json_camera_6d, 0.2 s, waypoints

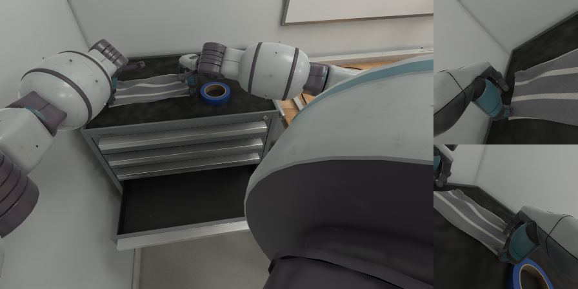R -110 -229 884, -17 45 88, -39 -85 36, 44, tips 22 26 153, 30 91 154, 6 91 154. L -407 -187 851, -24 60 77, 61 71 -36, 44, tips 20 -25 153, 30 -89 155, 6 -89 154. Camera 1518, 0 -64 -77
{"right": {"position": [-0.110, -0.229, 0.884], "rotation": [-0.905, 0.282, -0.319, -0.390, -0.849, 0.357], "gripper": 0.044, "thumb": [0.022, 0.026, 0.153], "index": [0.030, 0.091, 0.154], "middle": [0.006, 0.091, 0.154]}, "left": {"position": [-0.407, -0.187, 0.851], "rotation": [0.754, -0.381, 0.535, 0.611, 0.706, -0.358], "gripper": 0.044, "thumb": [0.020, -0.025, 0.153], "index": [0.030, -0.089, 0.155], "middle": [0.006, -0.089, 0.154]}}

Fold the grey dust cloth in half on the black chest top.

{"right": {"position": [-0.110, -0.226, 0.889], "rotation": [-0.904, 0.287, -0.317, -0.393, -0.848, 0.355], "gripper": 0.053, "thumb": [0.017, 0.017, 0.153], "index": [0.030, 0.090, 0.155], "middle": [0.006, 0.091, 0.154]}, "left": {"position": [-0.410, -0.184, 0.855], "rotation": [0.754, -0.377, 0.538, 0.608, 0.711, -0.353], "gripper": 0.043, "thumb": [0.020, -0.026, 0.153], "index": [0.030, -0.089, 0.155], "middle": [0.006, -0.089, 0.154]}}
